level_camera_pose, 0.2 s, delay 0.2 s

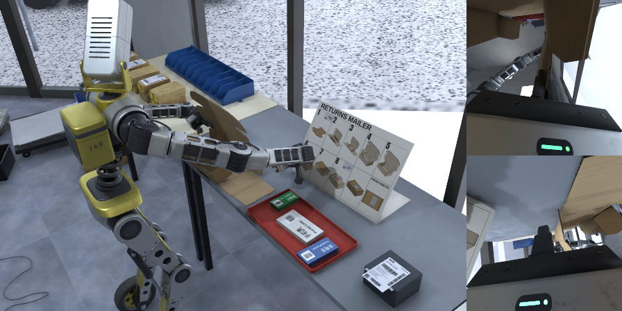R 84 1091 1510, -49 61 62, -78 0 -62, 0. L -162 1024 1735, 60 -7 -80, 74 -32 59, 3. Base. Camera 1948, -4 57 82, 100 7 0
R521773628451561562422500438000 L459756684560493420574468559003 B500500500

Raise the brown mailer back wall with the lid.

R520773628 L460756684561493421576474560000
